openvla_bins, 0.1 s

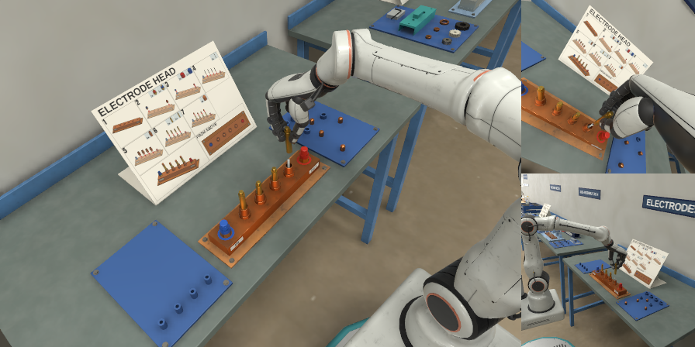R 70 -98 961, 6 67 74, -75 -46 48, 5, tips 22 53 176, 34 78 178, 9 79 178, -14 61 79, -31 59 72. Base. Camera 826, -7 -68 -73

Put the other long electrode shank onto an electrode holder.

129 131 131 131 125 130 0 128 128 128 128 128 128 128 128 128 128 128 128 128 128 128 128 128 128
